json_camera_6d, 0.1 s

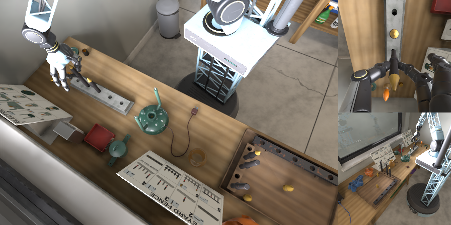R -487 -209 955, 5 38 92, -50 81 -31, 14, tips 0 -22 175, 30 94 176, 0 16 178, -30 94 176. Base. Camera 974, -6 -36 -93
{"arm": {"position": [-0.487, -0.209, 0.955], "rotation": [0.865, 0.447, -0.229, -0.500, 0.809, -0.310], "gripper": 0.014, "thumb": [0.000, -0.022, 0.175], "index": [0.030, 0.094, 0.176], "middle": [0.000, 0.016, 0.178], "ring": [-0.030, 0.094, 0.176]}, "base": [0.000, 0.000, 0.000]}

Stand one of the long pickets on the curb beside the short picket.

{"arm": {"position": [-0.486, -0.208, 0.958], "rotation": [0.865, 0.447, -0.227, -0.500, 0.808, -0.313], "gripper": 0.000, "thumb": [0.000, -0.004, 0.168], "index": [0.030, 0.094, 0.176], "middle": [0.000, -0.012, 0.164], "ring": [-0.030, 0.094, 0.176]}, "base": [0.000, 0.000, 0.000]}
